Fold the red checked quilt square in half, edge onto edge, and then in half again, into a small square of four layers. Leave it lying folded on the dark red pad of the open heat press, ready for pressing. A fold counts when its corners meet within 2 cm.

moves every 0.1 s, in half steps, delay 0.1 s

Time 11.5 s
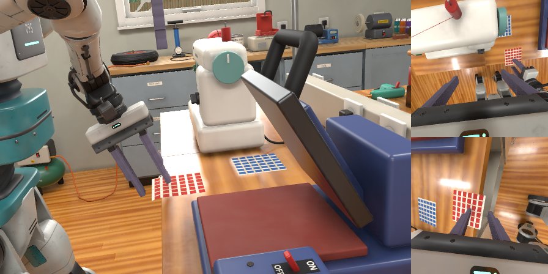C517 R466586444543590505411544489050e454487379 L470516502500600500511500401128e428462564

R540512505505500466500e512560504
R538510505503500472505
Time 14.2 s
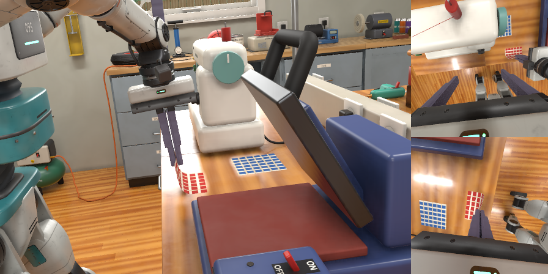C517 R477574445509600501401509489002e451481376 L470516502500600500511500401128e428462564

R508506500497500516500
R516512501495502534500
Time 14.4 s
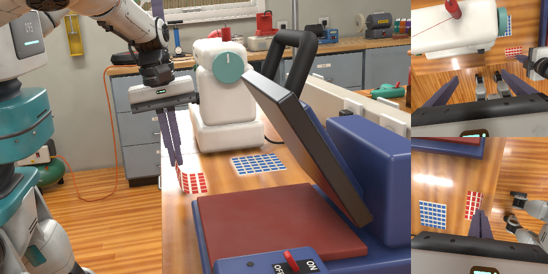C517 R477574445504600500401504489002e452482377 L469516502500600500511500401128e428462564

R520514503494502544500
R522516503494502544500
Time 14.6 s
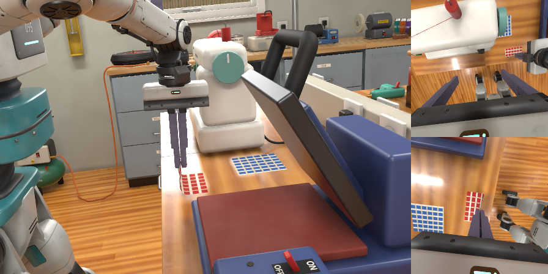C517 R480576445487599498401487490002e455486383 L470517502500600500511500401128e428462564

R518520503497502538500
R516522503499502530500
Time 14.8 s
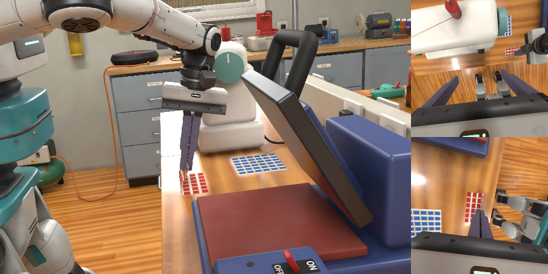C517 R482578446471596497405471491002e458492390 L470516502500600500511500401128e428462564

R514524500497502524500
R514522500497500518512
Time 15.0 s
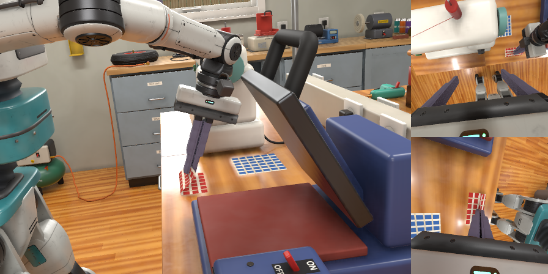C517 R483581446462592497408462492002e460496395 L470516502500600500511500401128e428462564

R508514500500500510500
hold
